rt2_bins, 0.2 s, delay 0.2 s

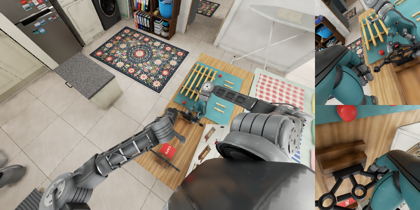R 186 -362 959, 20 95 -22, -72 -1 -69, 76, tips 15 0 125, 24 91 125, 7 91 126, -10 43 56. L 258 -220 1065, 0 0 -100, -33 95 0, 28, tips 15 -25 125, 24 -68 125, 6 -68 125, -10 -40 66. Base. Camera 200 -45 1638, 28 -31 -91, -74 -67 0

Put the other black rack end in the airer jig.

0 128 128 127 128 128 128 93 128 128 128 128 128 128 128 128 128 128 128 128 128 128 128 128 128 128 180 128 128 128 128 128 128 128 128 128 128 128 128 128 128 128
